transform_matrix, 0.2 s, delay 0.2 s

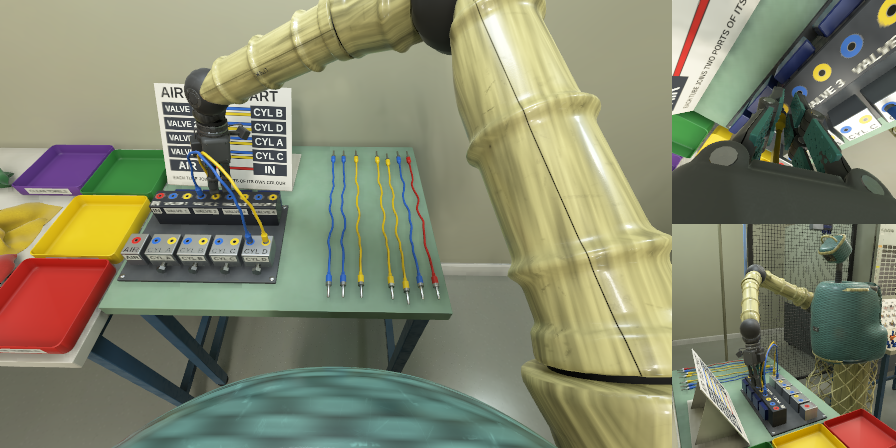R 705 304 935, -7 17 -98, -91 -42 -1, 13. Camera 127 1 1454, 65 1 -76, 2 -100 0
matrix: 0.417 -0.906 -0.070 0.705 -0.890 -0.423 0.168 0.304 -0.182 -0.008 -0.983 0.935; gripper: 0.013

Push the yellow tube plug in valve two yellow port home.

matrix: 0.418 -0.905 -0.074 0.706 -0.891 -0.425 0.160 0.304 -0.176 -0.001 -0.984 0.921; gripper: 0.000
